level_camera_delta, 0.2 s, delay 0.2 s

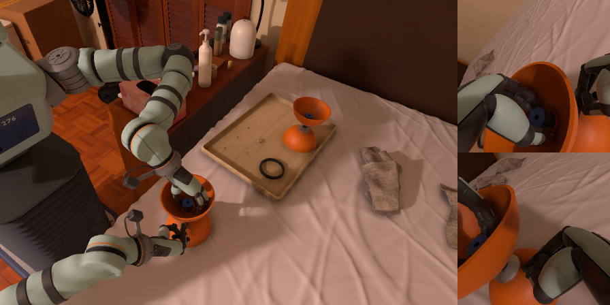R -61 633 316, 21 45 87, 87 33 -38, 0, tips 18 37 67, 14 40 105, 5 37 62. L -46 577 349, 0 100 0, -96 0 28, 33, tips 13 -16 105, 18 -62 105, 4 -62 105. Base. Camera 687, 7 74 67, 100 -9 0

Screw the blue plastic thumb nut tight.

R501507502499500501500t500500501i496522503m500500500 L501501500501490500499t500498500i500501500m500499500 B500500500
